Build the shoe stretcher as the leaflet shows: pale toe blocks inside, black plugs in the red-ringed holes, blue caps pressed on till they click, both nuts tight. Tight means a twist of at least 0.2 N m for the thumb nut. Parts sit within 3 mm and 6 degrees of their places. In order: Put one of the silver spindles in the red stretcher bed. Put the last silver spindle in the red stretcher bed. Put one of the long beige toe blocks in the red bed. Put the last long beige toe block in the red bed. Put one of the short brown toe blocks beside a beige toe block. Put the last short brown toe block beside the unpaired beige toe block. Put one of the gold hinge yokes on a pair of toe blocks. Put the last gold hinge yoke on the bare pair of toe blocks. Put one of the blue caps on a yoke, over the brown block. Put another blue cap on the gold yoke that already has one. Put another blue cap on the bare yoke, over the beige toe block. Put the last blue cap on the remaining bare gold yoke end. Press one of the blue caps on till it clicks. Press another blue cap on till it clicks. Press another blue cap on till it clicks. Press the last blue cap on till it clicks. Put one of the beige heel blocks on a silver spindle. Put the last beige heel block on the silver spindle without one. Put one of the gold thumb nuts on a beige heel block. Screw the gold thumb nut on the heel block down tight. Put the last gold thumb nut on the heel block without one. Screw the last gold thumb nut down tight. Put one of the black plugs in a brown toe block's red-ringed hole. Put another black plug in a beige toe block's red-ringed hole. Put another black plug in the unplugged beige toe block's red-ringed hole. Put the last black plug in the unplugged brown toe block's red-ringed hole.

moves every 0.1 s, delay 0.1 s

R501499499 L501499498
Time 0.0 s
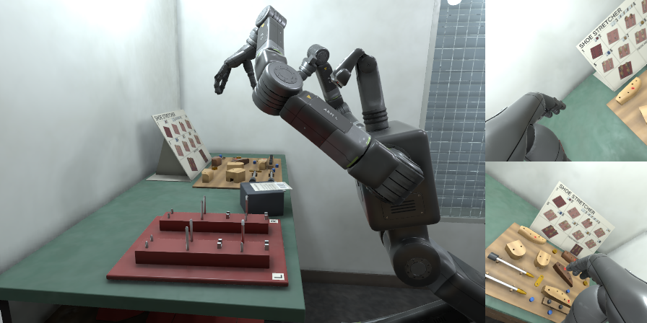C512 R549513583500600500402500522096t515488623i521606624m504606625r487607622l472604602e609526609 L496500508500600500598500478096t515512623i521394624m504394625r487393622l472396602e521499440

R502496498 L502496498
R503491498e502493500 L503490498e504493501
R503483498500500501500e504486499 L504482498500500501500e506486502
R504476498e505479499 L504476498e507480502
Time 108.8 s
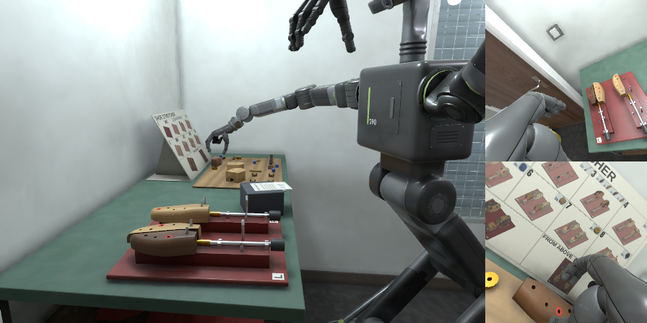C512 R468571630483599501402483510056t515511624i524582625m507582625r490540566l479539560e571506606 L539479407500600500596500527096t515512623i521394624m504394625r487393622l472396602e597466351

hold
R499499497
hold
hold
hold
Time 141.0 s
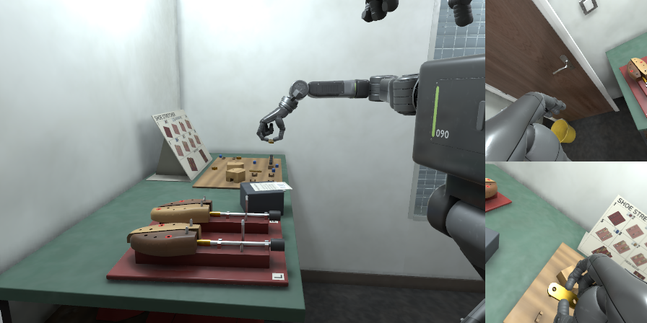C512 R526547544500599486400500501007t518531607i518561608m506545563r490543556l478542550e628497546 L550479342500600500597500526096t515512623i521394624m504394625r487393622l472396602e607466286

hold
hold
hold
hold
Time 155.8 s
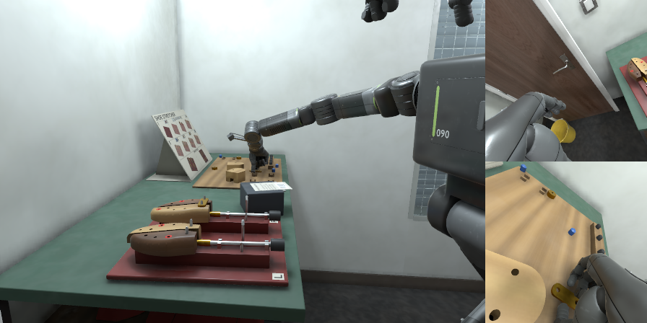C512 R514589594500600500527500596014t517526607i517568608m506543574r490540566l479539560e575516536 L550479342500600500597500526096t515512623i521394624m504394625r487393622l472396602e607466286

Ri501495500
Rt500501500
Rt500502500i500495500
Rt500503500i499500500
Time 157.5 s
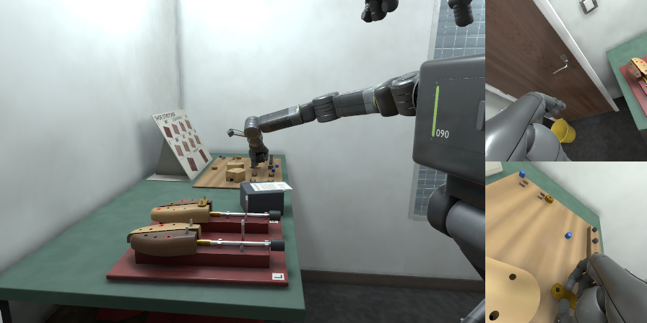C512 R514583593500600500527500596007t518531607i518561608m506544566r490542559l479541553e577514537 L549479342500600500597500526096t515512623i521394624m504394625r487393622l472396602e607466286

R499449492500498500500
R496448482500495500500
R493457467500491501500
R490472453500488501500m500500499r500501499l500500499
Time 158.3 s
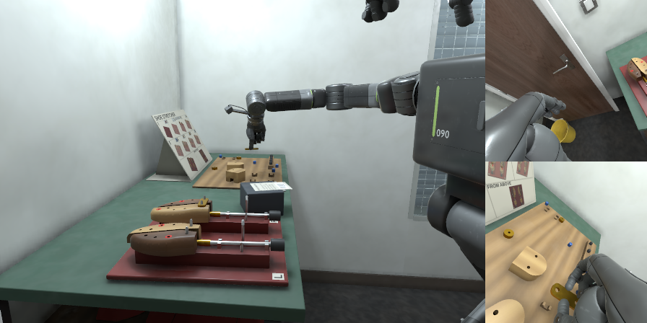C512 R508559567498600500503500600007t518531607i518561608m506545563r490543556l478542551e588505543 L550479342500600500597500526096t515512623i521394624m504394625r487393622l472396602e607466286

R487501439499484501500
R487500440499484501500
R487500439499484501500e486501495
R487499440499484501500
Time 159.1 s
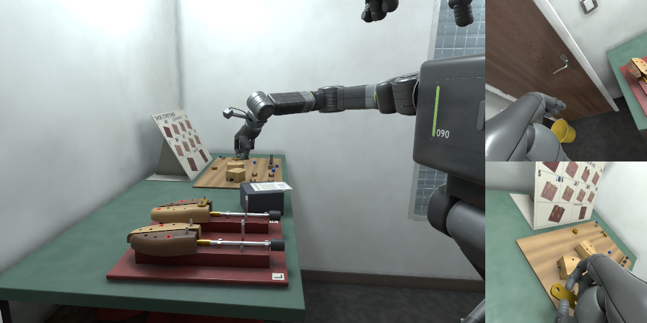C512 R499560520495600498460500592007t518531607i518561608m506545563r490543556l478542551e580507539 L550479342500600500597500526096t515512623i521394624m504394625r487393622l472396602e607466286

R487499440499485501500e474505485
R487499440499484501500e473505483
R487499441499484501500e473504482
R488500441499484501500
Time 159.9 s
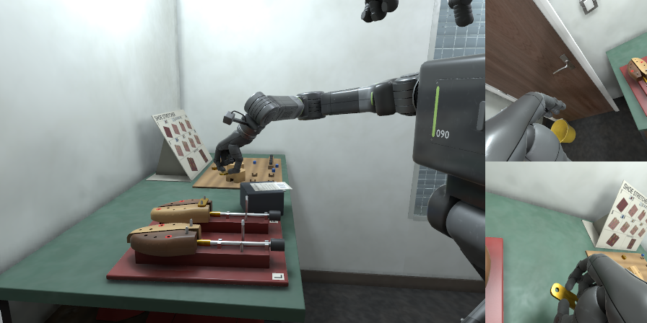C512 R489560473495600494426501567007t518531607i518561608m506545563r490543556l478542551e559512524 L549479342500600500597500526096t515512623i521394624m504394625r487393622l472396602e607466286

R488499442498484501500e475503470
R487499441498484501500e476502469
R488499442498484501500e477503467
R488499442499484501500e478503465
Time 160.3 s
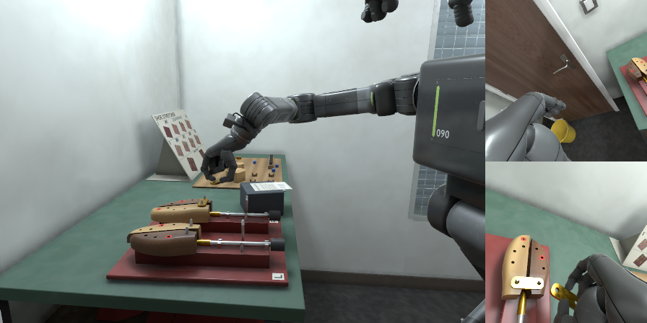C512 R484560450496599491413501549007t518531607i518561608m506545563r490543556l478542551e549514512 L549479342500600500597500526096t515512623i521394624m504394625r487393622l472396602e607466286

R488499442499485501500e480503464
R488499442498485501500t499510495i502489494r500500499e482502462
R488499442498484501500e484501462
R488500443498484501500e486501461
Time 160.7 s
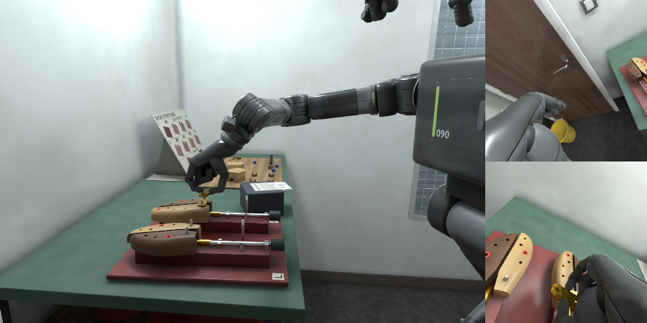C512 R479560426498599488404501529007t517531607i518561608m506545563r490543556l478542551e541515498 L549479342500600500597500526096t515512623i521394624m504394625r487393622l472396602e607466286

R488501442498484501500e487502459
R489504449498486501500e490503462
R492509463499490501500
R496510478499494501500
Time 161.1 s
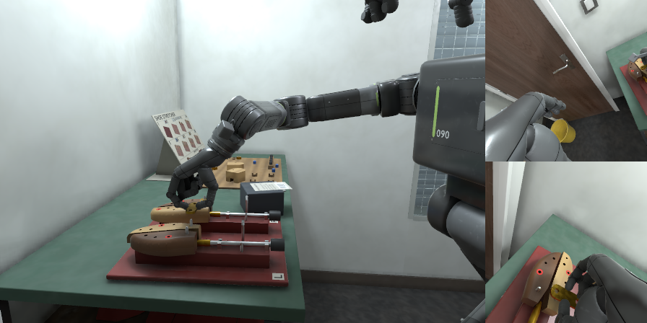C512 R474562405500599487400501509007t517531607i518561609m506545563r490543556l478541551e536515482 L549479341500600500597500526096t515512623i521394624m504394625r487393622l472396602e607466286

R499506492
hold
hold
hold
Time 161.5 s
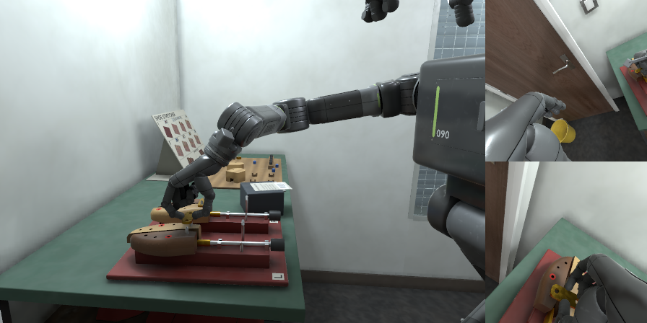C512 R473564401500599486400501506007t517531607i518561609m506545563r490543556l478541551e535517477 L549479341500600500597500526096t515512623i521394624m504394625r487393622l472396602e607466286

hold
hold
R501499502
R501499503
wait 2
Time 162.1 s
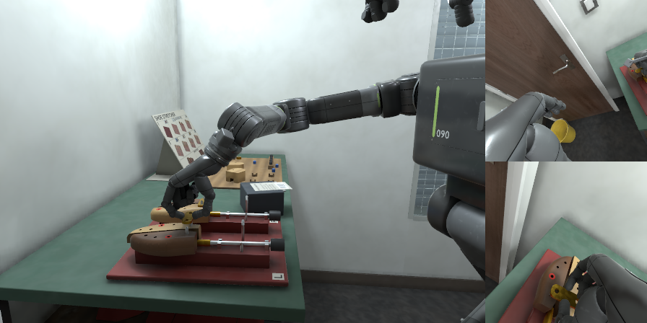C512 R473564401500599486400500506007t517531607i518561609m506545563r490543556l478541551e535517478 L549479341500600500597500526096t515512623i521394624m504394625r487393622l472396602e607466286

hold
hold
R501501500500502501500
R501502500500504501500
R502504500
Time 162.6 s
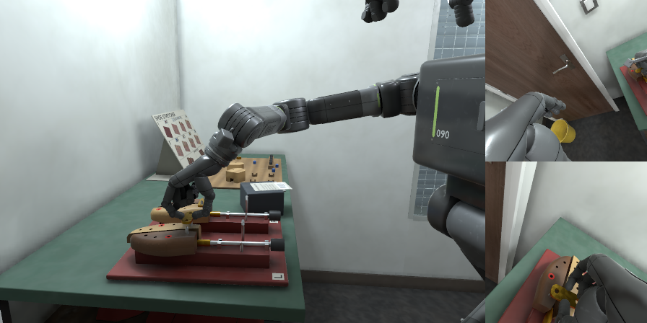C512 R473565401499599486400500507007t517531607i518561609m506545563r490543556l478541551e535517478 L549479341500600500597500526096t515512623i521394624m504394625r487393622l472396602e607466286

R501504501
R501504501
R501503501
R501502501
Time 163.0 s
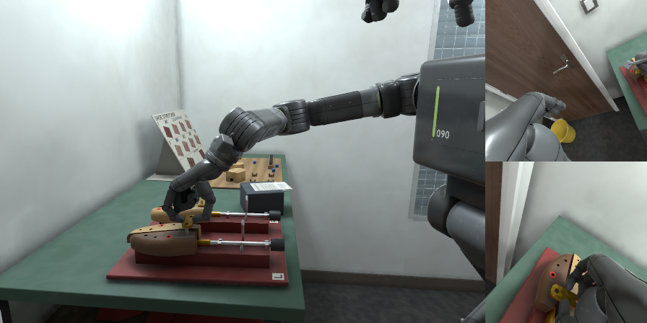C512 R473567401498599486400500509007t517531607i518561609m506545563r490543556l478542551e535518477 L549479341500600500597500526096t515512623i521394624m504394625r487393622l472396602e607466286

R501502501
R501502501
R501503501
R501504501
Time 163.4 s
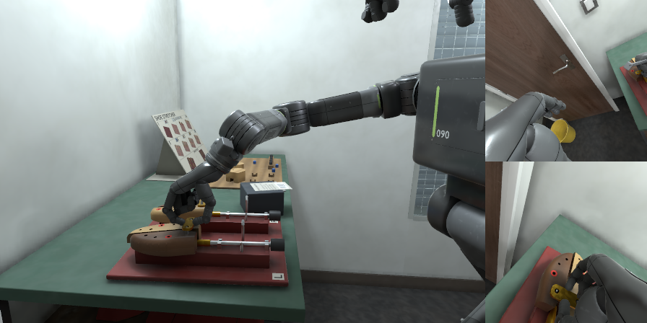C512 R473568401498599486400500509007t517531607i518561609m506545563r490543556l478542551e535519477 L549479341500600500597500526096t515512623i521394624m504394625r487393622l472396602e607466286

R501504501
R501503501
R501502501
R501502501
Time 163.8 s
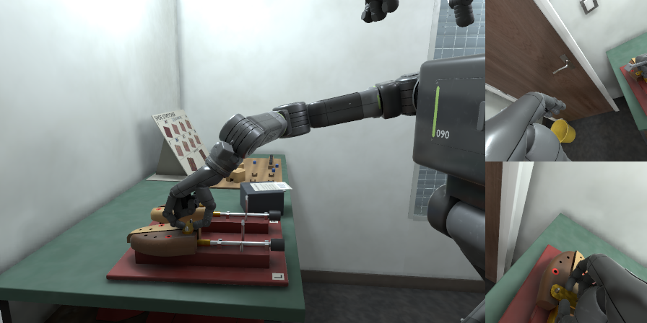C512 R473570401498599486400500509007t517531607i518561609m506545563r490543556l478541551e536520477 L549479341500600500597500526096t515512623i521394624m504394625r487393622l472396602e607466286

hold
R501501501t501509495
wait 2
Rt501506497i502493496
Rt500501500i500499500
Rt500499500i500501500
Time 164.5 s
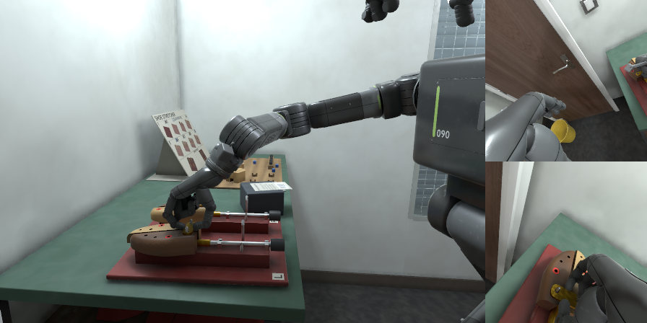C512 R473571401498599486400500509007t517531607i518561608m506545563r490543556l478541551e536521477 L549479341500600500597500526096t515512623i521394624m504394625r487393622l472396602e607466286

Rt499498500i499502500
Rt500497501i500503500
Rt500496501i500503500
Rt500493500i499509500m500499503r500498502l500499502
Rt500496500i499509500m500500506r500499504l500499503
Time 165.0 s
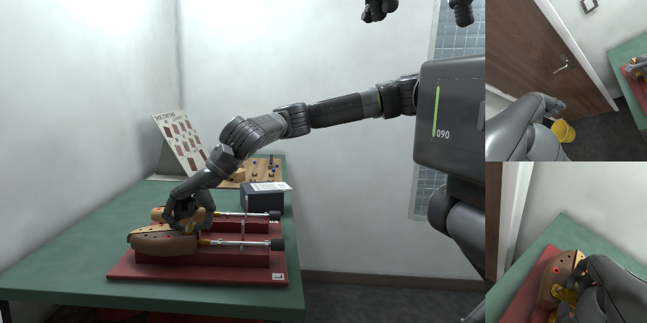C512 R473571401498599486400500509011t517528608i518563608m506545563r490543556l478541551e536521477 L549479341500600500597500526096t515512623i521394624m504394625r487393622l472396602e607466286

Rt500498499i499508499m500500506r500497505l501497504
R500499501i499504499m500500506r500499506l501499505
R500495501i499500500m500499505r500500504
R501485501i500497500m500499504r500500504l501500503
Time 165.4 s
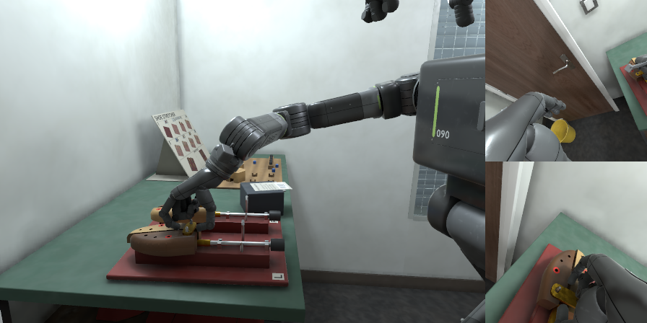C512 R473571401498599486400500509020t517524607i517573607m506545570r490540561l478539555e536521477 L549479341500600500597500526096t515512623i521394624m504394625r487393622l472396602e607466286

R502473501l500500502
R501465501m500500501r500500502l500500502e497481502
R501463501i500499500
R501470501r500500501
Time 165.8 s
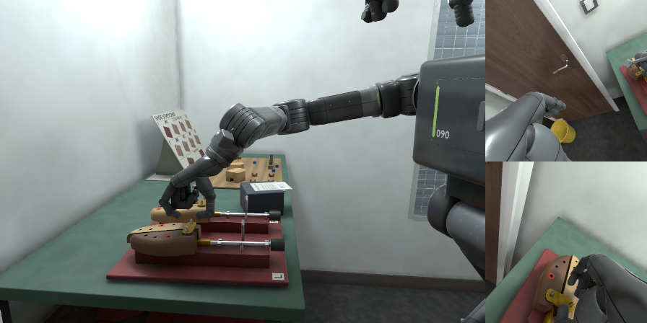C512 R474563401498599486400500509018t517524607i517570607m506544574r490540565l478539559e535517477 L549479341500600500597500526096t515512623i521394624m504394625r487393622l472396602e607466286

R501480501
hold
hold
hold
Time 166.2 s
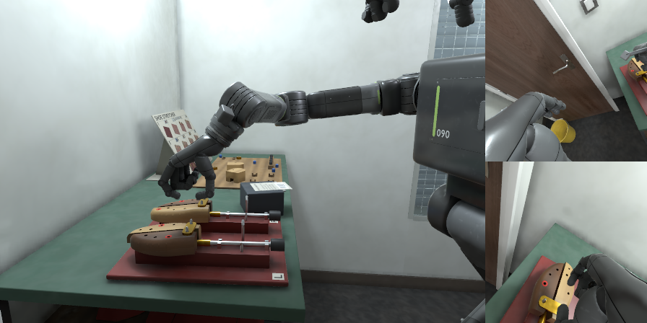C512 R474554401498599486400500509017t517524607i517570607m506544574r490540566l478539559e534512477 L549479341500600500597500526096t515512623i521394624m504394625r487393622l472396602e607466286

Ri500501501
Rt501496507i499506509
Rt502485515i498519516
Rt501473516i498530514
Rt498470509i500525507
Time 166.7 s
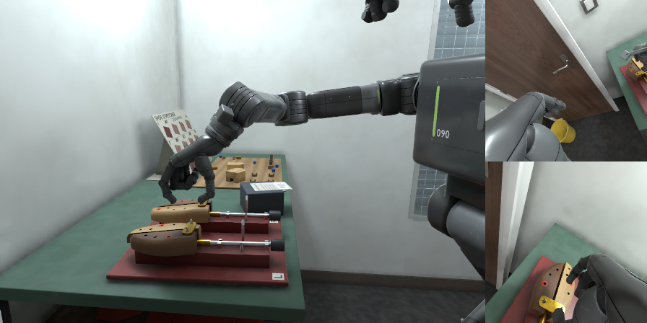C512 R474554401498599486400500509033t518515618i515583621m506544574r490540566l478539559e534512477 L549479341500600500597500526096t515512623i521394624m504394625r487393622l472396602e607466286

Rt498479502
Rt498490499i501506499
Rt499496499i500503499
hold
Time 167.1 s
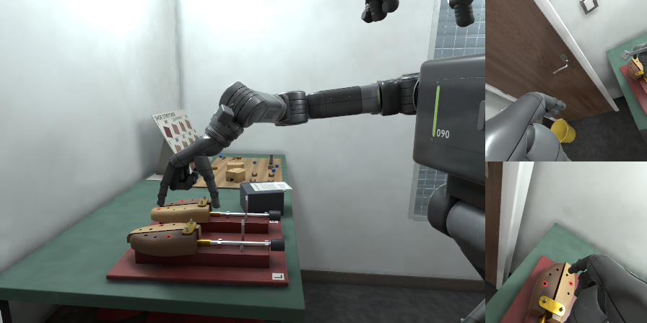C512 R474554401498599486400500509069t516489623i515604624m506544574r490540566l478539559e534512477 L549479341500600500597500526096t515512623i521394624m504394625r487393622l472396602e607466286

hold
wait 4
R506498516500504500500t500511502i500488502
R511499532501508500500t500517502i500482502
R516500548501512500500t500516501i500484501
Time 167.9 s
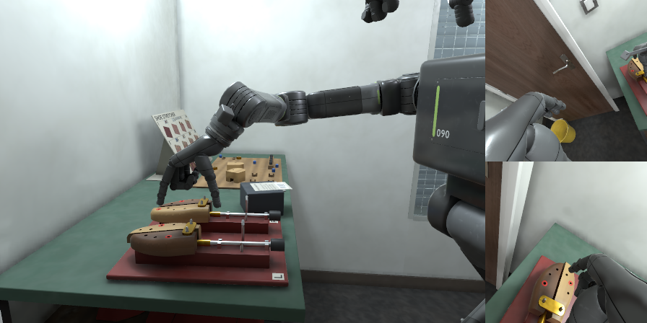C512 R474554402498599486401500511068t515490623i515603624m506544574r490540566l478539559e535512478 L549479341500600500597500526096t515512623i521394624m504394625r487393622l472396602e607466286

R518501554501513500500t500512500i500488500e512500542
R520501559501514499500t500511500i500488500e514497543
R520501559501515499500t500514500i500488500
R520501559501515499500t500513500i500488500
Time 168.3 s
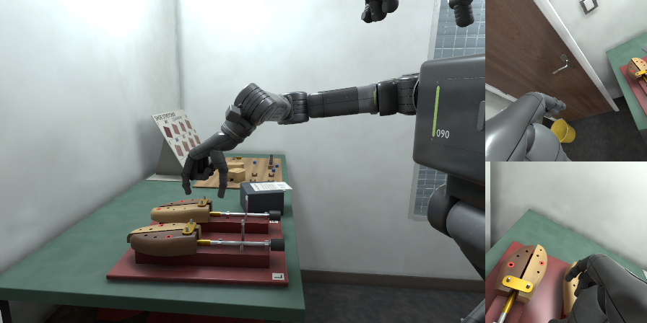C512 R480555422496599488404499528039t515509624i515583625m506544574r490540566l478539559e539513494 L549479342500600500597500526096t515512623i521394624m504394625r487393622l472396602e607466286

R520501558502515499500t500510500i500488500
R520501559502515499500t500509500i500495500
R520502558501515499500t500504500i500495500e525496536
R520502558501515499500t500503500e527494536
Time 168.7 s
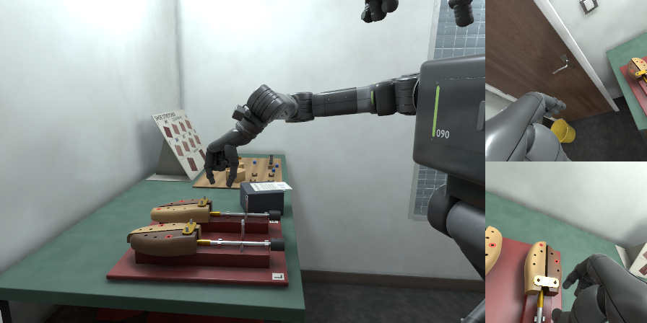C512 R488555446494599490412499547019t515523625i515569626m506544574r490540566l478539559e547513510 L549479342500600500597500526096t515512623i521394624m504394625r487393622l472396602e607466286

R520501557501515498500t500501499i500497499
R519501557501515498500t500508498i500491498m500500499r500500498l501500499
R519501558501515499500t500502500i500498500m500500501r500499500l501500500
R519502557502514499500t500507499i500494499m500500499r500500499l500500499
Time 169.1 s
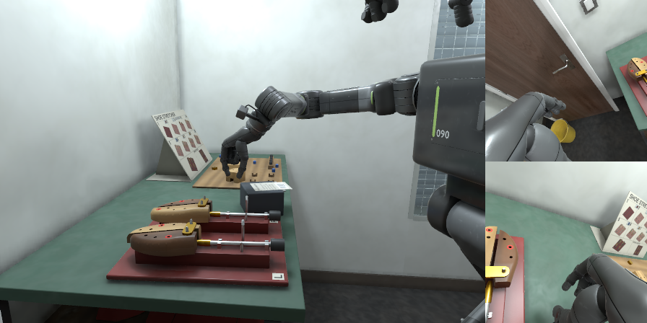C512 R495556469494600492423500564012t515527624i515565625m506544574r490540566l479539559e558511524 L549479342500600500597500526096t515512623i521394624m504394625r487393622l472396602e607466286

R519501557502514498500t500498501i500504501m500500501r500500501l500500501
R520501558501515498500
R519501558501515499500
R519501557501515499500
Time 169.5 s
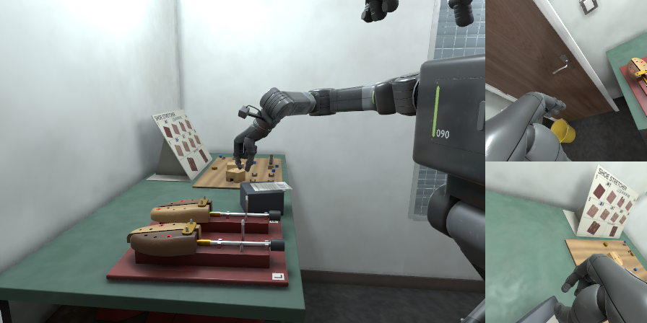C512 R502557492494600495437500578010t515529624i516564625m506544574r490540566l479539559e572509535 L549479342500600500597500526096t515512623i521394624m504394625r487393622l472396602e607466286

R519501557501515499500
R519501556501515499500
R519502557501515499500
R519501558501515498500
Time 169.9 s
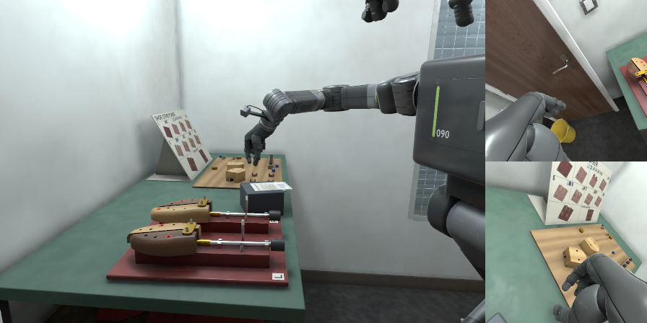C512 R510558515495600497455500589012t515528624i516566625m506544574r490540566l479539560e586506542 L550479342500600500597500526096t515512623i521394624m504394625r487393622l472396602e607466286

R519501558501515498500
R519501557500515499500
R518501557500515499500
R518501556501514499500
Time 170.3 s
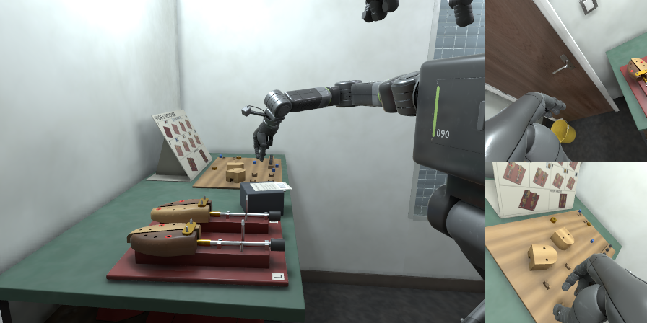C512 R517559538496600498474500597012t515528624i516566625m506544574r490540566l479539560e598502546 L550479342500600500597500526096t515512623i521394624m504394625r487393622l472396602e607466286

R518501557501514499500
R519501557501515498500
R519501557500515498500e509499502
R518502557500515499500e506501501
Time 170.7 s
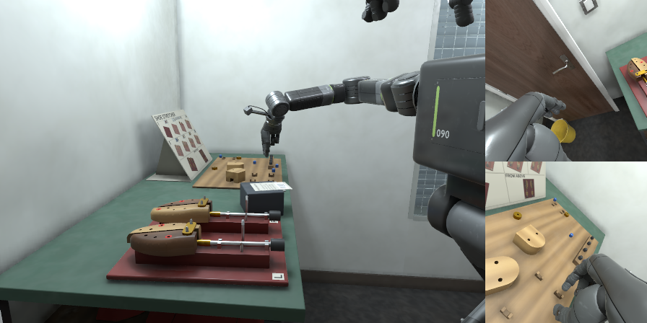C512 R524560561498600499493500600012t515528624i516566625m506544574r490540566l479539560e604499547 L550479342500600500597500526096t515512623i521394624m504394625r487393622l472396602e607466286

R518505556501515499500e502501500
R518513553501514499500e496502500
R515522546501512499500
R510526531501508499500
